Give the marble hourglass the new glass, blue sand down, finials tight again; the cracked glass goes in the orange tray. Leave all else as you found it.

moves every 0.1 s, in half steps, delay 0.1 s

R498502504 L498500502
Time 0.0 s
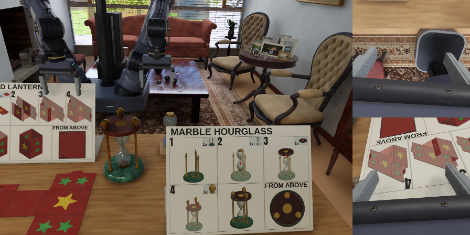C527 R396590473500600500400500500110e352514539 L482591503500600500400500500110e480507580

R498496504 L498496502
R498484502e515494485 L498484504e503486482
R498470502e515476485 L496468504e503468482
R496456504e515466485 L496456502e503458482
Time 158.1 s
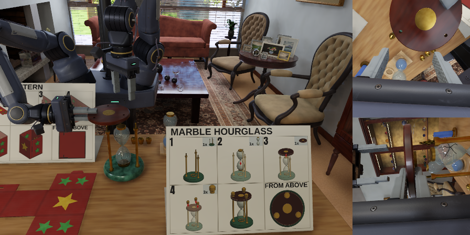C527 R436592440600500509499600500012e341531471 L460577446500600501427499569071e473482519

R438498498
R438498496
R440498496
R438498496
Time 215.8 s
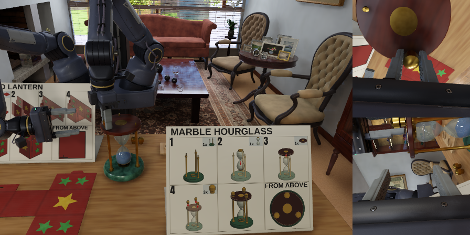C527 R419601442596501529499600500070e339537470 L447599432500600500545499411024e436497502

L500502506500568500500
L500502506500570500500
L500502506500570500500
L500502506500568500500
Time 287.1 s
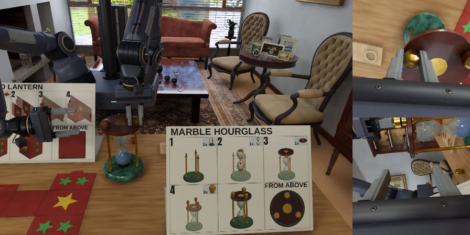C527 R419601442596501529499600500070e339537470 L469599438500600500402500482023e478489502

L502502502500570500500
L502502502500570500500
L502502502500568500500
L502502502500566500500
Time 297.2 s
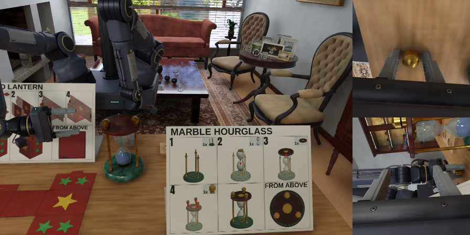C527 R419601442596501529499600500070e339537470 L458649485500600499500499400038e451512479

hold
hold
hold
hold
hold
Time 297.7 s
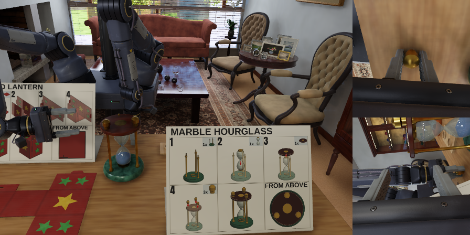C527 R419601442596501529499600500070e339537470 L458649486500600499500499400024e451512479

hold
L500484504
L498464504
L500452504
L504446502
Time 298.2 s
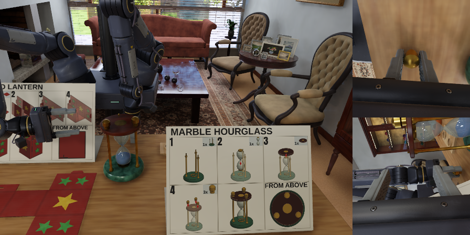C527 R419601442596501529499600500070e339537470 L458646485500600499500499400024e453508482

L508436500
L510428502
L512424502
L512420500
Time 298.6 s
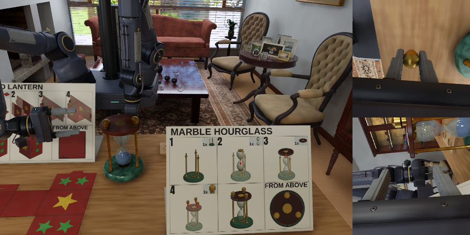C527 R419601442596500529499600500070e339537470 L459631485500600499500499400024e462494495

L510420500e569458577
L508424500
L506428500
L504430498
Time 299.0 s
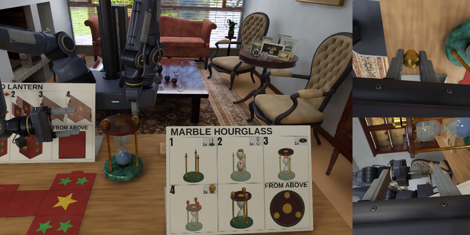C527 R419601442596500529499600500070e339537470 L461614485500600499500499400024e476483516

L502434498
L502434498
L502438498
L500444494500498500500
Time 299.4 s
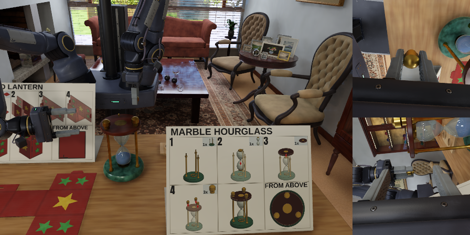C527 R419601442596501529499600500070e339537470 L462599484500600499500499400024e488480532

L494460488500486500500
L491476480502472500500
L489488474502464500500
L487494472500464500500
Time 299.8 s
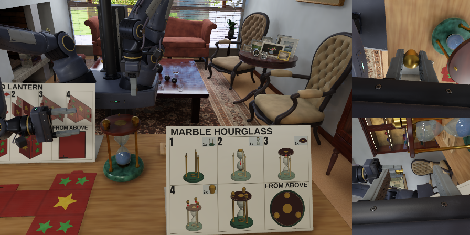C527 R419601442596501529499600500070e339537470 L461589480500600500510500401024e491480537

L487498472498466498500
L487498470498466500500
L489498470500464500500
L489498470500464500500
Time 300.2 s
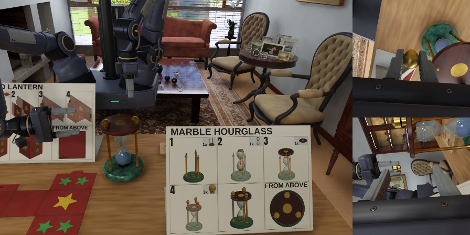C527 R419601442596501529499600500070e339537470 L459589474500600500533500406024e486480532

L487498472498466500500
L487496470498464500500
L489496470500466500500
L489496470500466500500
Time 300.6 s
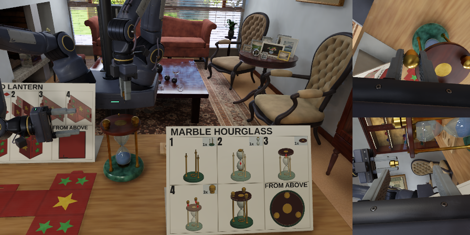C527 R419601442596501529499600500070e339537470 L456588466500600500560500420024e480480527

L487496470498464500500
L487498470498464500500
L489500474500464500500
L491504478500466500500
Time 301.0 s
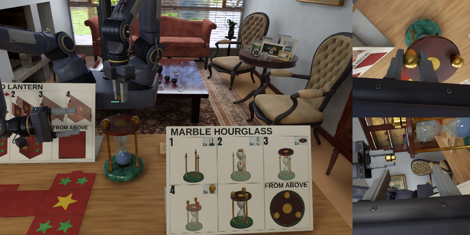C527 R419601442596501529499600500070e339537470 L453587459500600500577500436024e474481522

L495510486500466500500e445514458
L498514492498466500500
L498508498498478500500e457514468
hold
